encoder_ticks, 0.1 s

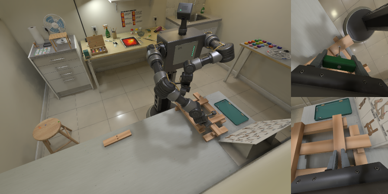R joints 87 20 -120 74 -23 28 -117, 596 -51 105, -6 65 -76, 100 9 0, 12. L joints 104 -22 -108 101 -65 8 -106, 339 -114 168, 1 1 -100, -67 75 0, 75. Torso joints 788. Base. Camera 921 -689 975, -64 26 -73, 40 92 -2
3043,2273,678,2894,1781,2371,712,12,3232,1797,818,3193,1303,2144,845,75,788,0,0,2048

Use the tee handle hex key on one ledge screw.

3037,2267,675,2885,1780,2372,711,12,3200,1803,844,3174,1256,2135,1136,65,787,0,0,2048
